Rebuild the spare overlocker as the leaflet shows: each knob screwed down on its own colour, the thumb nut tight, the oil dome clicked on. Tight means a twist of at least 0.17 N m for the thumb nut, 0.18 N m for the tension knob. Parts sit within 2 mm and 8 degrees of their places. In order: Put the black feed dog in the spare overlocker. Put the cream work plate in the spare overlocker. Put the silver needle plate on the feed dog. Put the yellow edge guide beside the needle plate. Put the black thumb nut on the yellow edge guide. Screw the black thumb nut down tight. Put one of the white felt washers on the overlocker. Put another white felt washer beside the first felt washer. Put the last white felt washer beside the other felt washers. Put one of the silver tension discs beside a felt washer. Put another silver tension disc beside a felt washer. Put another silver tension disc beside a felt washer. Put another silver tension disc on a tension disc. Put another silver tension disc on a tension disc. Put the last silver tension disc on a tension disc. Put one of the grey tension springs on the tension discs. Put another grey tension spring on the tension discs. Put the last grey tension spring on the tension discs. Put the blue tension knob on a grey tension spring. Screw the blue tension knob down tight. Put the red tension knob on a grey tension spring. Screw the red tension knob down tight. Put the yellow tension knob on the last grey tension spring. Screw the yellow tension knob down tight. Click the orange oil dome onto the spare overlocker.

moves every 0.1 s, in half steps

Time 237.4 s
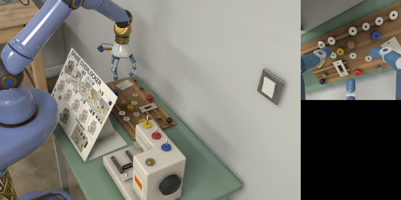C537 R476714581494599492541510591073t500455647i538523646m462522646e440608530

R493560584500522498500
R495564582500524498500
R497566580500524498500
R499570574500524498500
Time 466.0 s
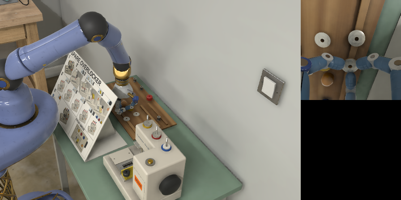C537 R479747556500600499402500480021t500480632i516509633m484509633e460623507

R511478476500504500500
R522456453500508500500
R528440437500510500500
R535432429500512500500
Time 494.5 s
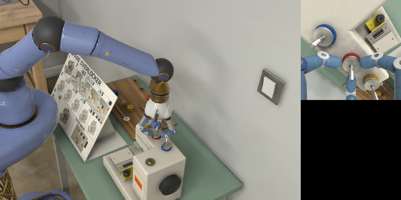C537 R514701470500600499424500565034t500474632i521512633m478513633e439608462

hold
hold
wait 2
R502466500
R502436502502498500500
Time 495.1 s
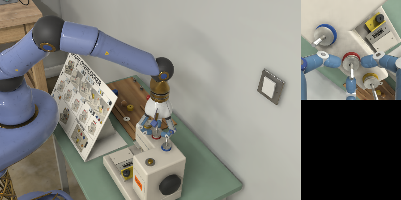C537 R514698470500600499424500565036t500474632i522513633m477513633e438607463

R491440516502490500500
R483458535500484500500
R470482561498480500500
R461504583500476500500e483480519
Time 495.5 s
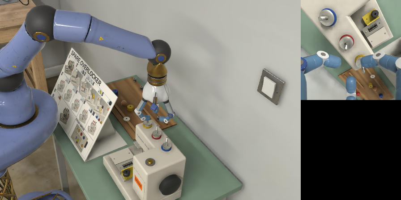C537 R510689478500600499417501556036t500474632i522513633m477513633e434601466

R460526591500474502500
R466540591500474502500
R473550589502474500500
R477556585502474500500
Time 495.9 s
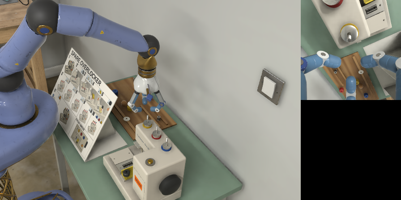C537 R503697498500600499408501539036t500474632i523513633m477513633e435600471

R481560583502476500500
R485562583500478500500
R481564583500476500500
R475566579500476500500
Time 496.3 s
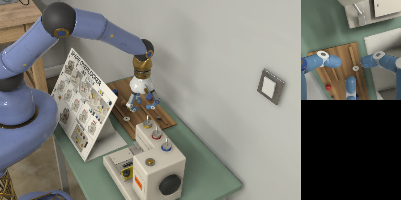C537 R499711516500600499402500521036t500474632i523513633m477513633e443605477

R471568575502480498500
R467568573502482498500
R463568571500482500500
R459570568500482500500
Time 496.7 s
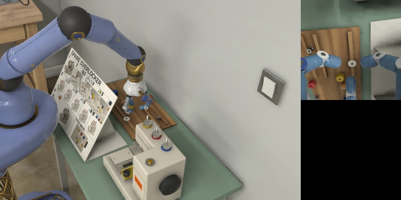C537 R492726532500600499400500506036t500474632i523513633m477513633e451611487

R461572565500484498500
R464574557502484498500e532540547
R472574541502488500500e531544539
R483566523500494500500e523540533
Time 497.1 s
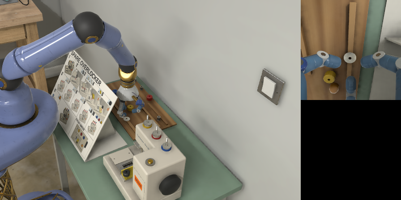C537 R485743544500600499400500495036t500474632i523513633m477513633e459620497

R492540512
hold
hold
hold
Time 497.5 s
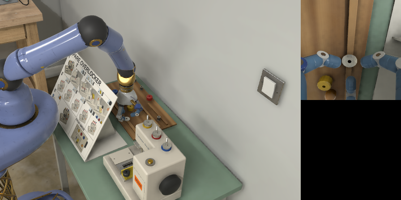C537 R484748546500600499400500494036t500474632i523513633m477513633e460623500

R502510502
R502522504
R504520504
R502514502
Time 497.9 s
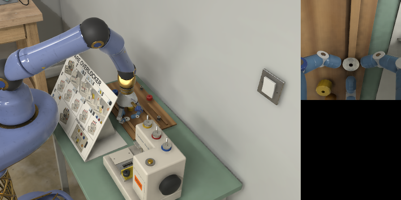C537 R484751547500600499400500494036t500474632i523513633m477513633e461626501

R500506502
hold
hold
Rt500503500i498499500m503498500
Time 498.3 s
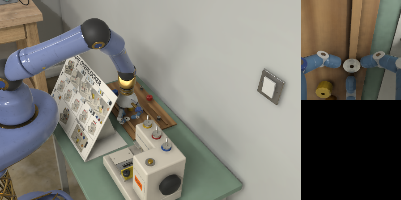C537 R484752547500600499400500494036t500474632i523513633m477513633e462626502

Rt500506500i496498500m504497500
Rm504497500
Ri496498500m505497500
Rt500502500i496497500m505498500
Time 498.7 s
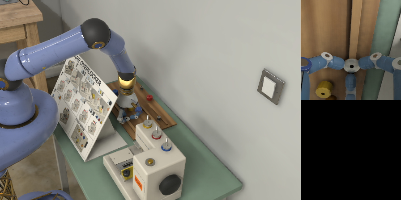C537 R484752547500600499400500494025t500480632i518511633m482510633e462626502

Rt500502500i496497500m505498500
Rt500503500i496497500m505497500
Rt500501500i499500500m500499500
Rt500501499i497499498m503498498
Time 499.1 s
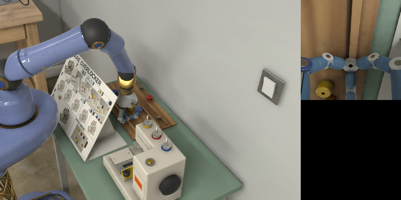C537 R484752547500600499400500494021t500481633i516509633m485509634e462626502

Rt500503497i494497495m506496495
Rt500504497i492495495m509495494
hold
Rt500505497m509496494
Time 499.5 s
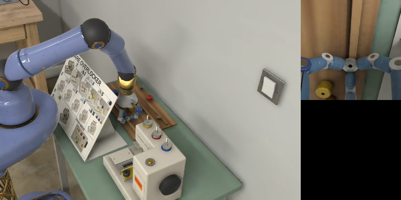C537 R484752547500600499400500494021t500480632i516509633m484508633e462626502

hold
hold
R500492500
R500486498
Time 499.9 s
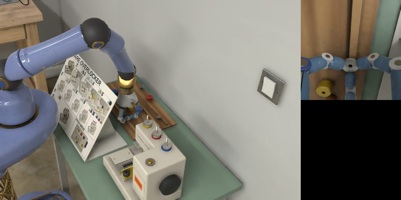C537 R485751547500600499400500494021t500480632i516509633m485508633e462626502

R500484498
R500484500
R500484500
R500486500
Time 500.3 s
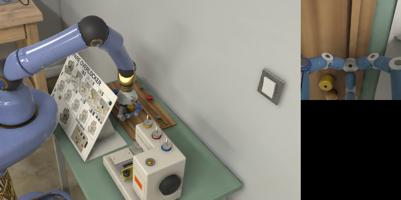C537 R484748547500600499400500494021t500480632i516509633m485508633e460624501

R500492500
R500496500
hold
hold
R513474480500502500500
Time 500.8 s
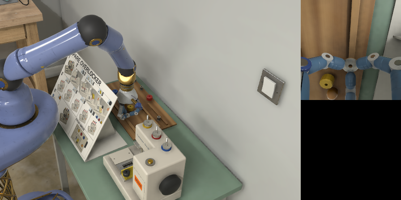C537 R484747547500600499400500494021t500480632i516509633m485508633e460623500

R526448459500506500500
R530430443500510500500
R534422437500512500500
R537418433500512500500
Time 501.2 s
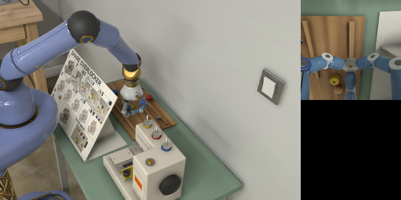C537 R491732535501600499400501500021t500480632i516509633m485508633e454614489

R537418429500512502500
R535418425500512502500
R531418423500512502500
R531422425500514502500
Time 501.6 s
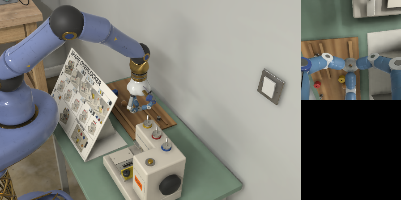C537 R498714519501600499400501509021t500480632i516509633m485508633e445606478

R533426429500514500500
R533428429500512500500
R529428425498512502500
R529434421498514502500
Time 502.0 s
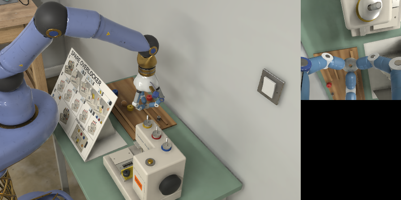C537 R505698503500600499402501519021t500480632i516509633m485508633e438602472

R531442417500514500500e485500469
R533454413500510500500
R534464409500508500500
R536474403498506500500
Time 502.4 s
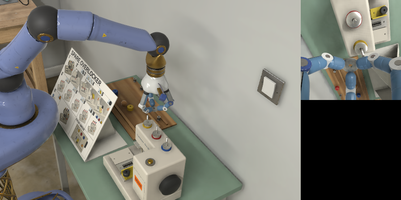C537 R512687484501600500404501528021t500480632i516509633m485508633e435603465

R534486399498506502500
R536498399500508500500
R536508405500508500500
R525526431498506500500
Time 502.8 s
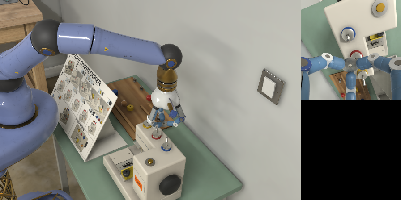C537 R519686462500600500405499533021t500480632i516509633m485508633e439610459

R513538462
R507524484498502498500
R502508496i492495494m508497495
hold
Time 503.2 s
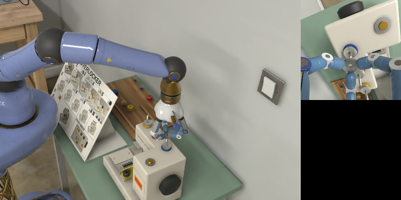C537 R521691457500600500406500534021t500480632i516509633m485509633e441613457

hold
hold
hold
R500502498
R502504496
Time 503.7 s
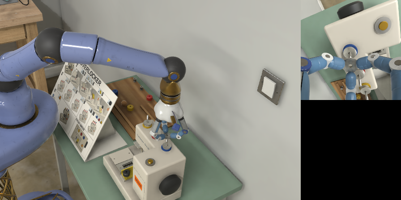C537 R521692456500600499406501534021t500480632i516509633m485509633e441613457

hold
R500500500
hold
hold
R502506500
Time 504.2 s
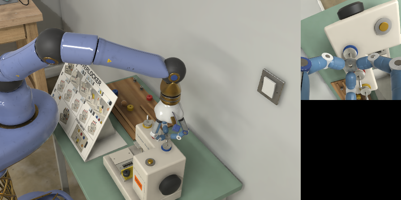C537 R521692456500600499406501534021t500480632i516509633m485509633e441614457

R502514500
R500520500
R500524500
R500528500
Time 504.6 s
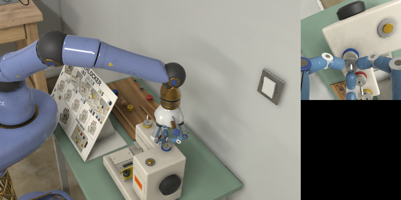C537 R521697456500600499406500534021t500480632i516509633m485509633e442615456

R500528500
R500518500
R500510500t500503498i494496495m506497496
Rt500501500i498498499m502499499
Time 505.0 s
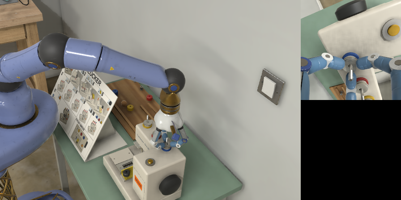C537 R521701456500600499406500534021t500480632i516509633m485509633e443616456

Rt500499500i501500500m499500500
Ri501501500m499501500
Rt500498500i502502500m498501500
Rt500495500i505503500m494504500
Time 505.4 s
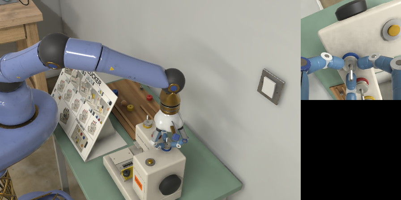C537 R521701456500600499406501534024t500479633i518510633m484510633e443616456

Rt500495500i505503500m493504500
hold
Ri502502500m497501500
hold
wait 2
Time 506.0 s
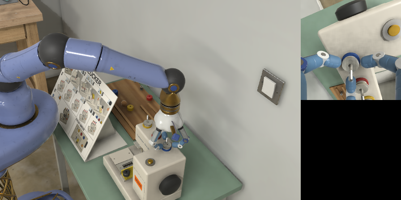C537 R521701456500600499406501534036t500474633i522513633m477513633e443616456

R498476500
R498454500t500498500i502501500m498501500
R498456500t500493501i507504501m494504501
R500474500t500490506i510506507m490506507
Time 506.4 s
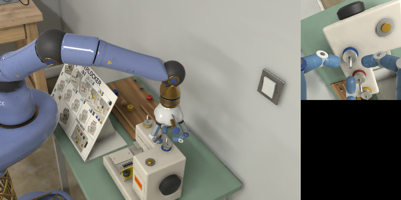C537 R521694456501600499406501534041t500472633i524514633m476514633e442614457

R500486498
hold
R500500500t500498501
Rt500498501
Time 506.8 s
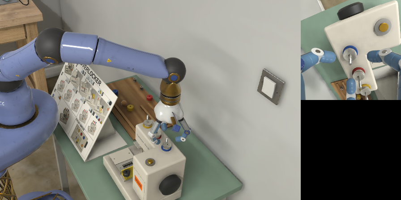C537 R521692456500600499406501534059t500464638i533519640m467519640e441613457

Rt500499500
hold
Rt500498501i502501501m498501501
Rt500488507i510506506m490506506
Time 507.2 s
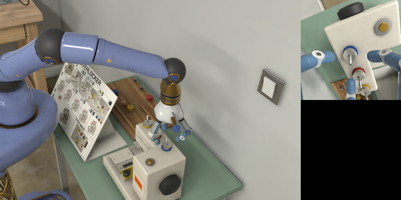C537 R521692456500600499406501534060t500462639i533519640m467519640e441613457

Rt500472509i522512508m478513508
Rt500464506i529516506m471516506
Rt500470501i525514501m475514501
Ri518510498m482510498
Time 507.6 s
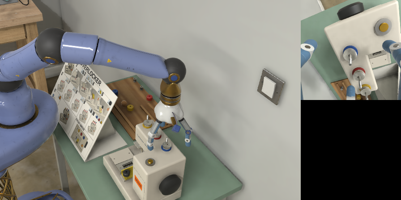C537 R521692456500600499406501534129t500425648i562536648m438536648e441614457

Rt500493499
hold
Ri501501500m499501500
hold
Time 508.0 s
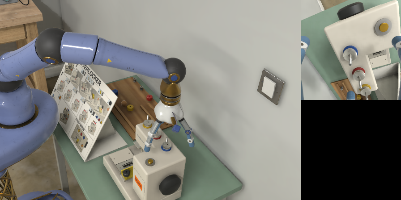C537 R521692456500600499406501534142t500418647i571541646m429541646e441613457

R499490516500502500500t500509500i494497500m506497500
R498474546500506500500t500512500i489494500m510494500
R495464576500506500500t500511500i490494500m510494500e495478526
R492464596502504500500t500508500i491494500m509495500
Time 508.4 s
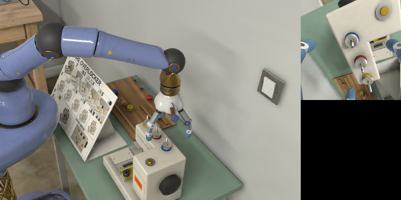C537 R521687465501600499407501537126t500429647i561535647m438536647e441610460

R490472604t500506500i490494500m510494500
R484484609502504500500t500505500i490494500m510494500
R480498609502506500500t500505500i490495500m509495500
R480510605502504500500t500506500i490495500m510494500
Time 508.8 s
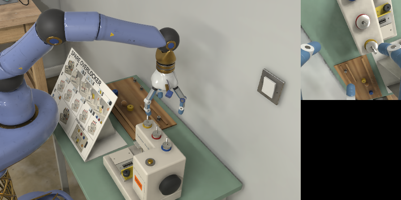C537 R518684489501600500408501540103t500437647i550529647m450529647e440605469

R480520605504504500500t500507500i490494500m510494500
R480528603504504498500t500508500i490494500m510494500
R478534603t500509500i490494500m510494500
R478536605502502500500t500509500i490494500m511494500
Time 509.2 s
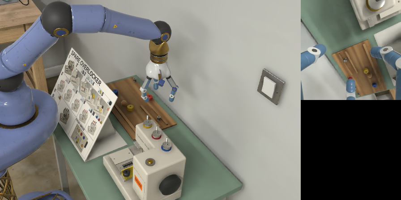C537 R513690512502600501410501543079t500446647i538522647m461522647e442604478

R476538605502504500500t500508500i489494500m511494500
R474538603t500510500i489494500m511494500
R474538605502502498500t500512500i489494500m511494500e522514543
R476534603504502498500t500513500i490494500m510494500
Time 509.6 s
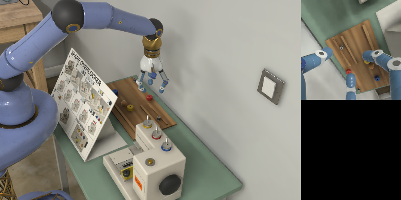C537 R508698536502600502411501545051t500459647i525515647m474515647e447606488

R478530599504502498500t500513499i495497499m505497499
R480530601502504498500t500514499i496498499m504498499
R480530601t500504499i495497498m505497498
R478534597502502498500t500511496i483490492m518490492
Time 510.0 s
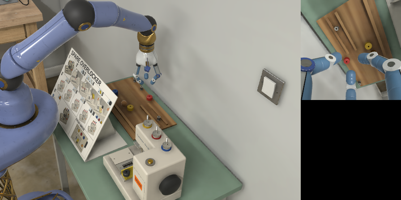C537 R504705558503600503412501547030t500474646i519511646m481511646e452611501

R478536597504502498500t500503500i500500501m500500501
R480536601504504498500m496502502
R480538603i507504503m493504503
R480540603502502498500t500501501i504502501m496502501
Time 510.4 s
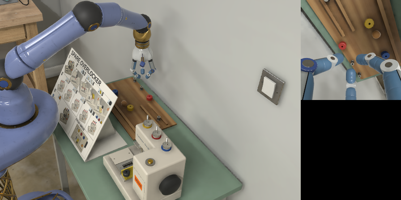C537 R500714581503600505413501549025t500477646i517510646m483510646e455619517

R480542601502502498500
R478540599502504498500
R478542595502504496500
R478548593
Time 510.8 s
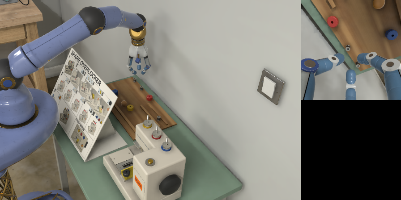C537 R495723603504600505414501551027t500478647i519511646m482511646e454631534

R479558589504502498500
R479570587504504498500
R483574569
R492572544502502496500
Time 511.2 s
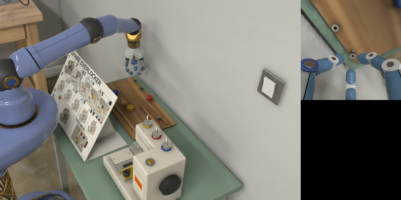C537 R491738621505600506415501552027t500479647i519511646m481511646e450650550

R499552522
R500524508502502498500
hold
hold
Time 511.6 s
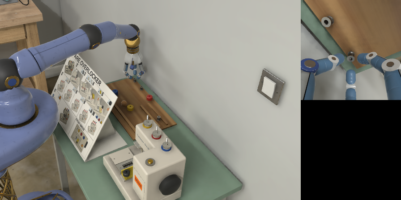C537 R490745624506600506415502553027t500479647i519511646m481511646e448656553

hold
R504510500
R504520502
R502522502
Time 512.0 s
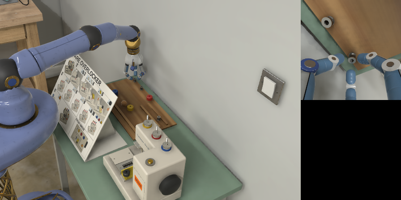C537 R491747624506600507416502553027t500479647i519511646m481511646e448658554

R500518502
R500512502
R500508500
R500504500
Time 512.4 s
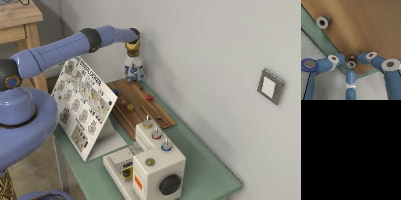C537 R491750625506600507415502553027t500479647i519511646m481511646e448661554

hold
hold
Rt500503500i498499500m502499500
Rt500505500i496498500m504498500
Rt500505500
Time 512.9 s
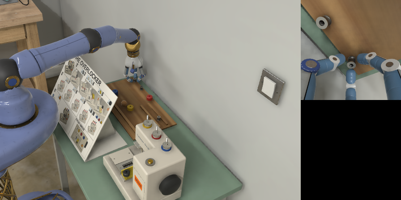C537 R491750625506600507415502553023t500481647i517510646m483510646e448661554

Rt500505500i496498500m504498500
Rt500505500i496498500m504498500
Rt500505500i496498500m504498500
Rt500504500i496497500m504498500
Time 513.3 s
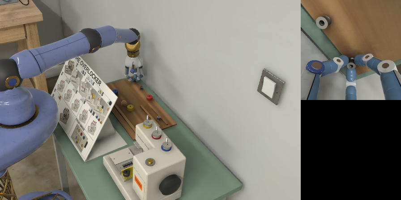C537 R491750625506600507415502553013t500487647i513508647m487508647e448661554

Rt500501500i499499500m501499500
Rt500504498i495497497m505497497
Rt500506497i493496496m507496496
hold
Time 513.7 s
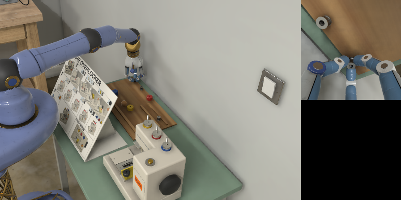C537 R491750625506600507415502553010t500488647i512507646m488507646e448661554

hold
R502498500t500505497
R502492500
R502486500
